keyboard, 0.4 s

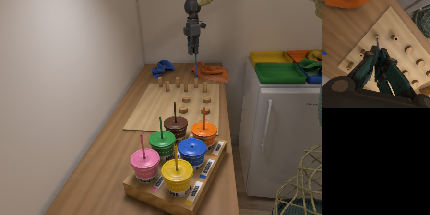R 147 401 1321, 0 100 0, 26 0 -97, 5. Camera 1438, -4 49 87, 100 8 0

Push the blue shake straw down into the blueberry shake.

> r76 x5
